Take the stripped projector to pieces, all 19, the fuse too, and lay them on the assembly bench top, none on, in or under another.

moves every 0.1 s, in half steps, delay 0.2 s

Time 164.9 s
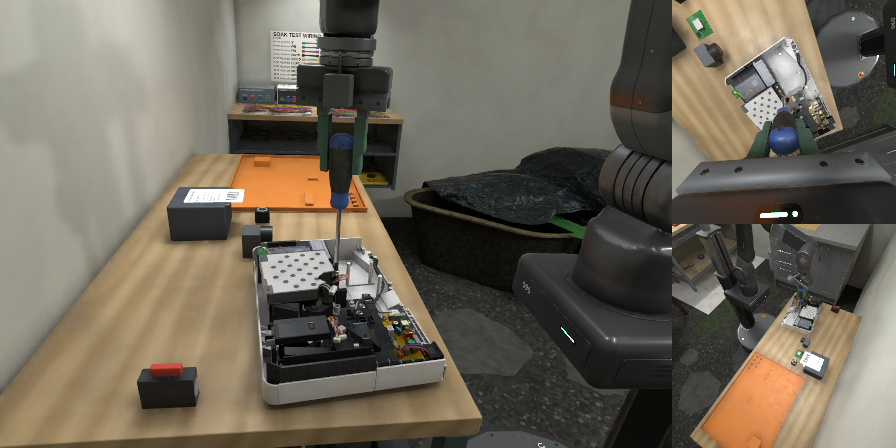C524 R502541381501600500598499482032e583439382

R502504500500400500500
R502504500500398498500
R502504500500398498500
R504504502500400498500
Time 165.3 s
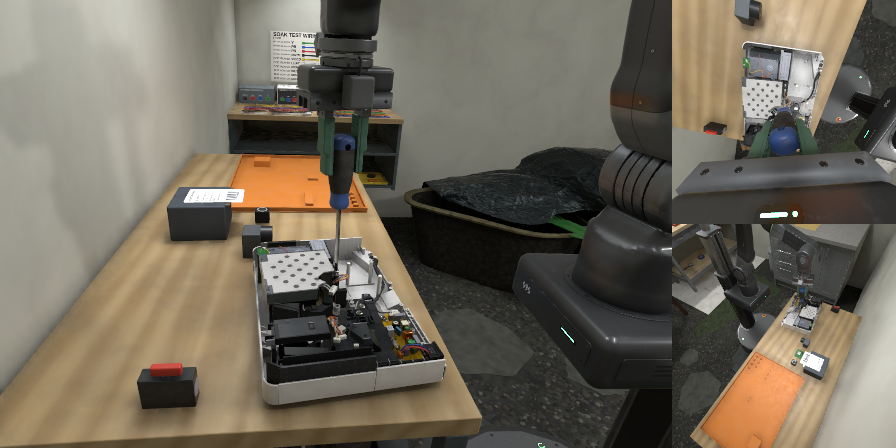C524 R502541381500600501586499551032e583439382

R504504502500400498500
R504504502500400498500
R504504502500400498500
R504504502500398498500
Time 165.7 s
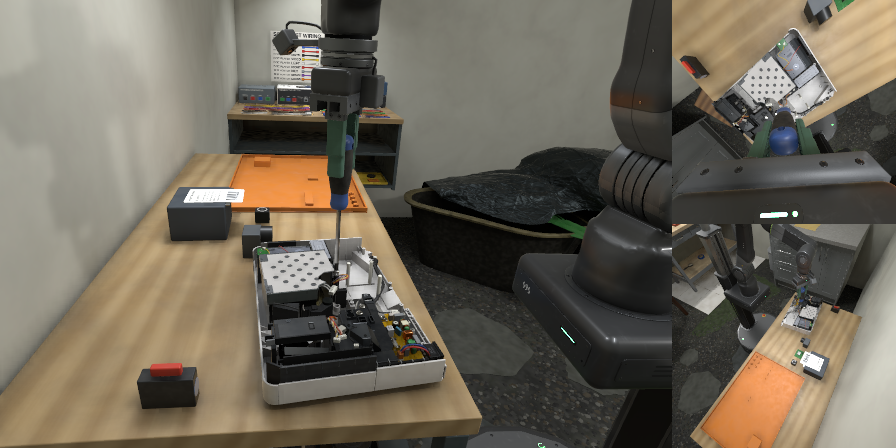C524 R502541381500600500527499596032e583438382

R502502502500398498500
R502504502502400498500
R502504500502406498500
R502504502502442498500
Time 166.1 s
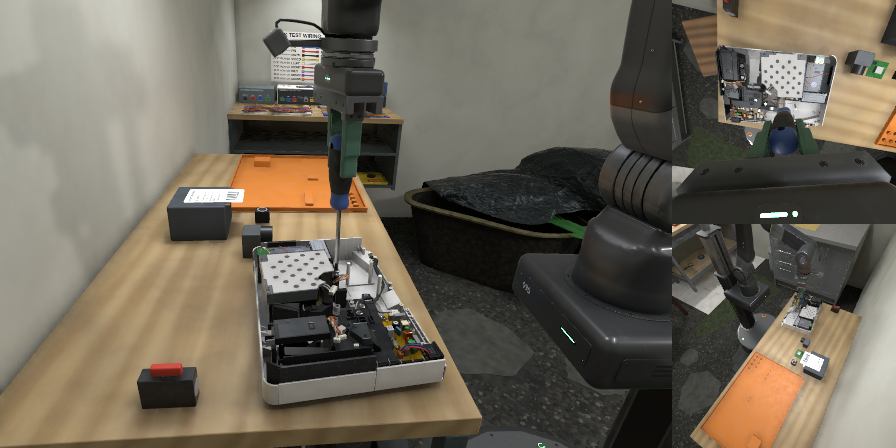C524 R502541381500600500453500588032e584438382

R502504502500480498500
R502504502500496500500
hold
hold
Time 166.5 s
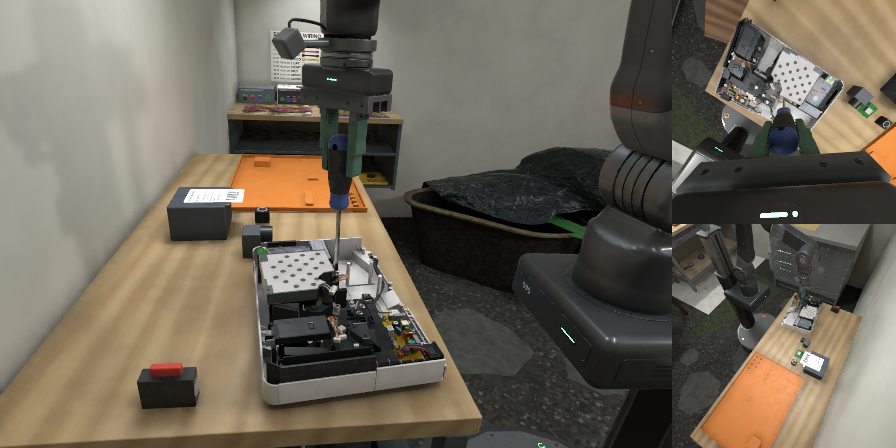C524 R502541381501600500425501566032e583439382

R502498502
R504492502
R502488502
R502486504
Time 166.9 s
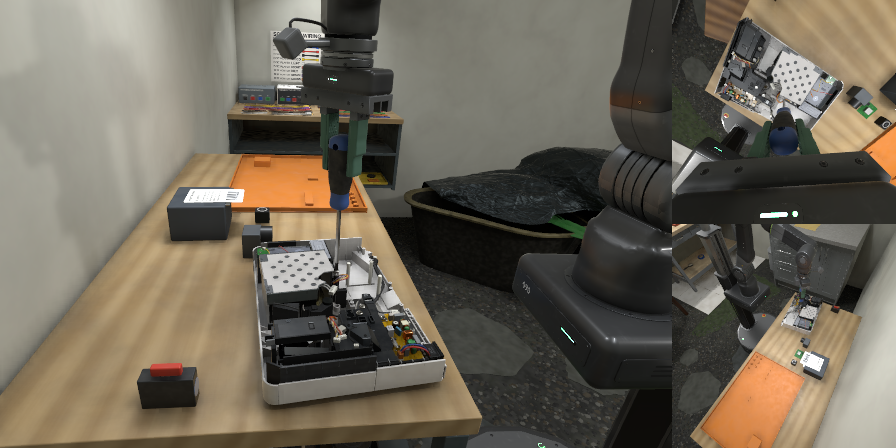C524 R502541381500600500425500566032e584438382

hold
hold
hold
R500490498
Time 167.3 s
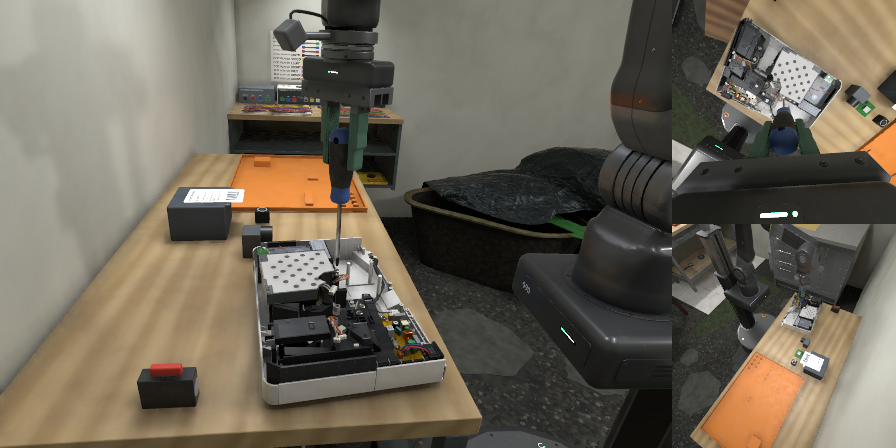C524 R502539382501600500425500566032e584438382

R500482498
R502480500
R504482498500504500500
R501490484500530500500
R498498470502556500500
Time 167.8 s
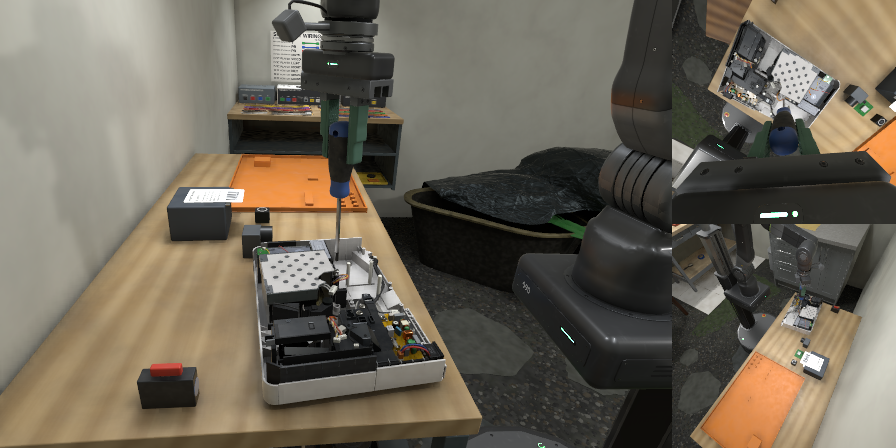C524 R502536382501600500425500566032e585438382

R495500462502568500500
R495500460500570500500
R495498462498570500500
R495496464500570502500
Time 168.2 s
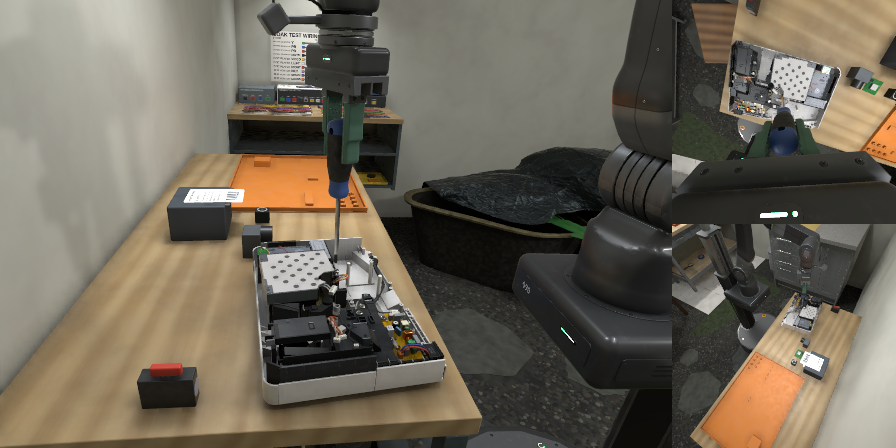C524 R501535376501600501453499588032e585438380

R497494464500570502500
R497496462500570500500
R495498460500570500500
R495500460500570500500
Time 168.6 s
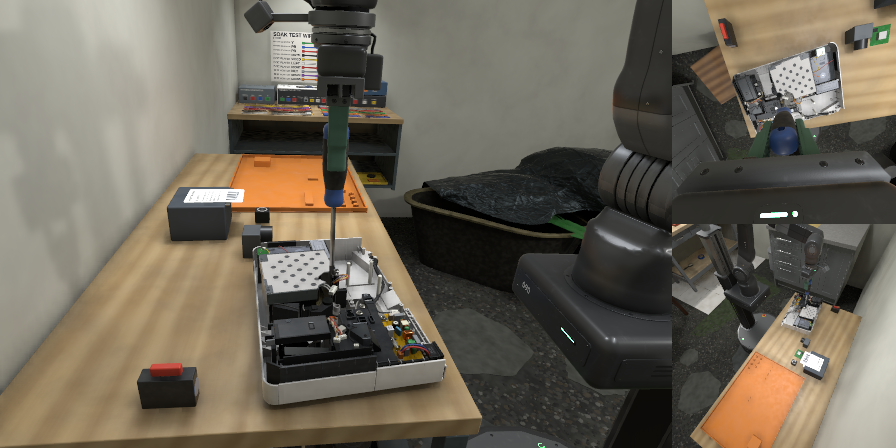C524 R500535368501600501504499600032e584439378

R495498460500570502500
R495498460500570502500
R495500462500570500500
R493502466500570500500
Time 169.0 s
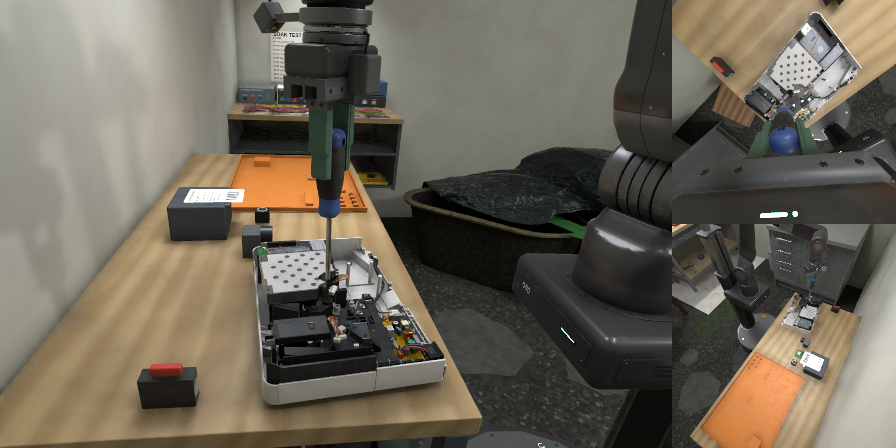C524 R498535359501600501555499584032e582440374

R494510480500570502500
R500520496500570502500
R502524502500570500500
R502522502500564500500
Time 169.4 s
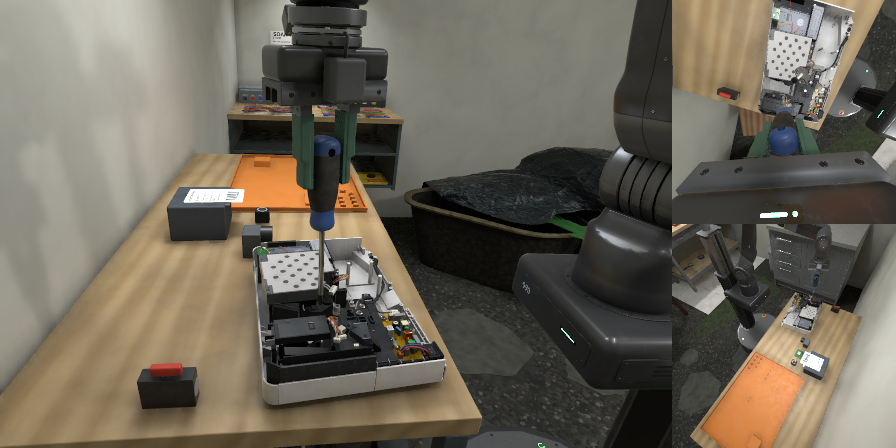C524 R497536352501600501590499544032e579441371

R504514502500540502500
hold
hold
hold
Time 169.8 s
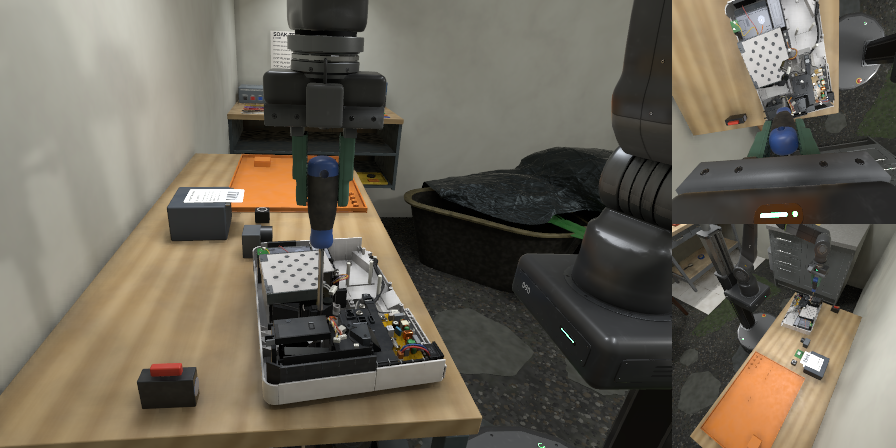C524 R497541352501600501600499502032e578442371

R500502500
R498506498
R500510500
R502508502500494500500
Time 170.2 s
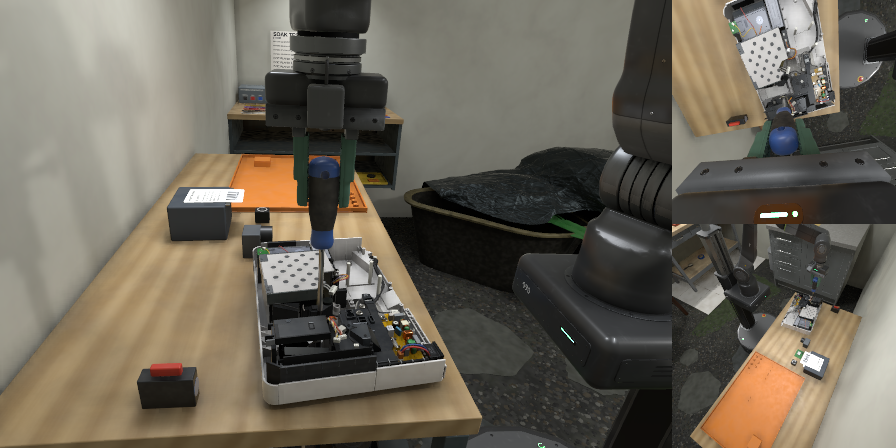C524 R497541352501600501600499501032e578442371

R502506504500456500500
R502506502500414500500
R502504502500396500500
R502504504500392500500
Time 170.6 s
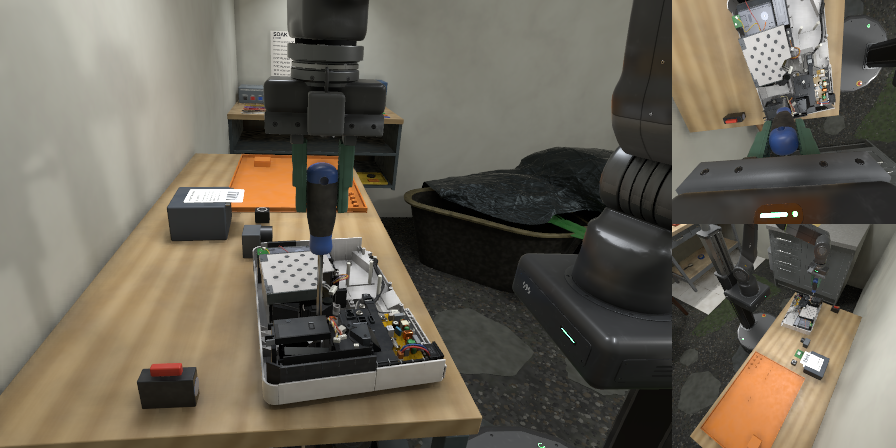C524 R497543352501600500599499515032e577442370

R500506502500390500500
R500506502500392500500
R502506502500392500500
R502506502500392500500
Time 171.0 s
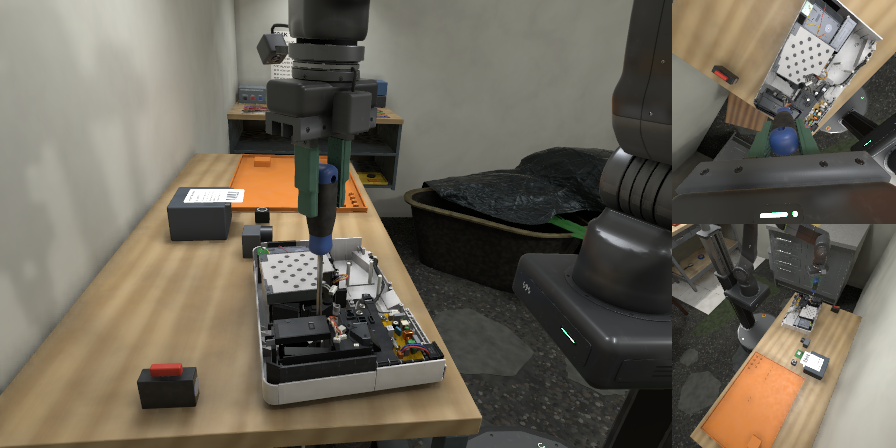C524 R497542352501600500558500582032e577442370

R502504502502392500500
R502504502502392500500
R502504502500392500500
R502506502500392500500
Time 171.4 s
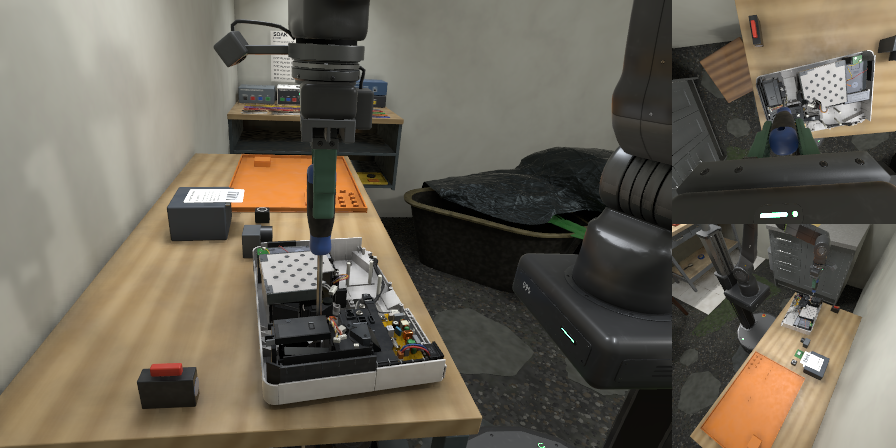C524 R497542351501600500480500598032e577442370

R500504502500392500500
R500504502500392500500
R500504502500394500500
R502504502500394500500
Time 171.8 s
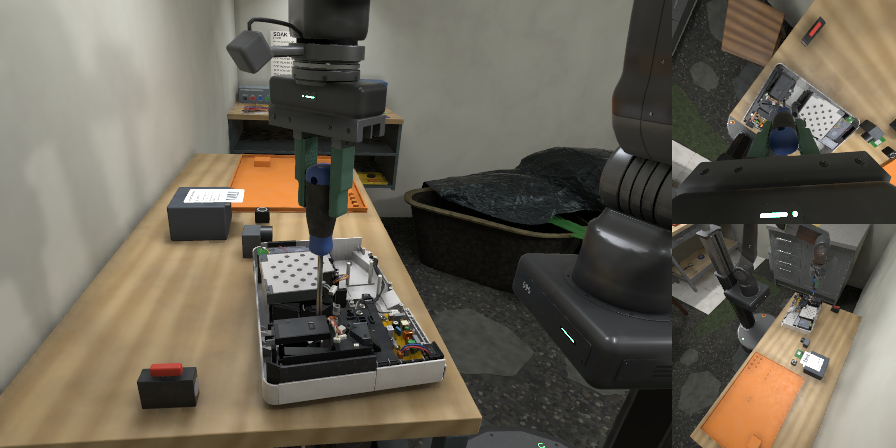C524 R497542351501600500421501561032e577442370

R502504502500392500500
R502504502500392502500
R502504502500392500500
R502504502500392500500
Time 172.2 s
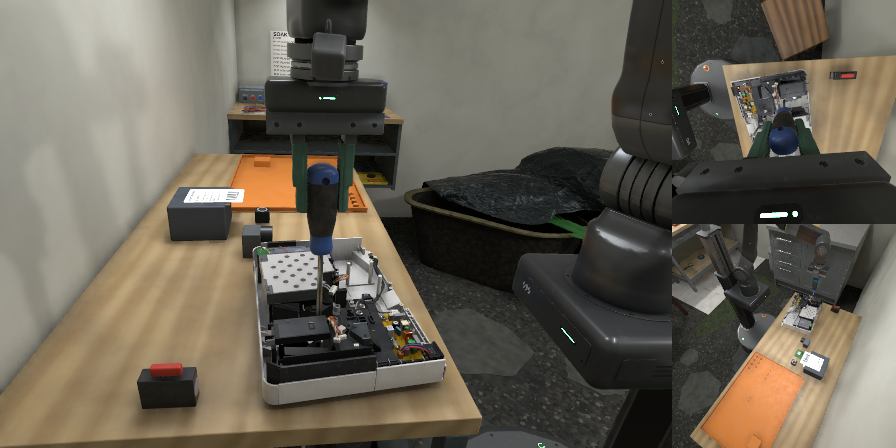C524 R497542351501600500403501475032e577442370

R500504502500392500500
R502504502500392500500
R502506502500392500500
R502506502500400500500
